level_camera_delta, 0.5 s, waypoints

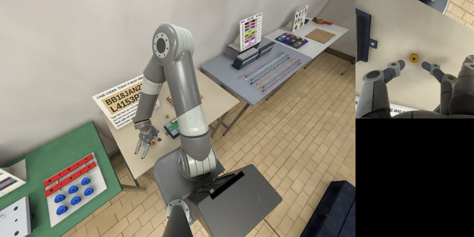R -187 817 315, 0 100 0, -56 0 -83, 42, tips 0 -37 175, 30 123 159, 0 28 177, -30 124 158. Base. Camera 872, 0 85 53, 100 0 0

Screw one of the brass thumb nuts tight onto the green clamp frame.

R501517500500499501504t500501500i500502497m500506501r500501499 B500500500
